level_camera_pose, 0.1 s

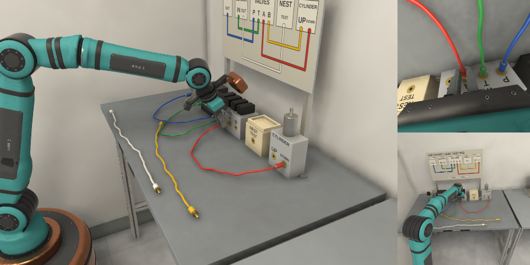R 70 510 1082, 38 91 17, -41 0 91, 13. Camera 558, -2 45 89, 100 4 0
R518627520538591517459500591013

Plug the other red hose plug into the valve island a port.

R520628521540590518459500591000
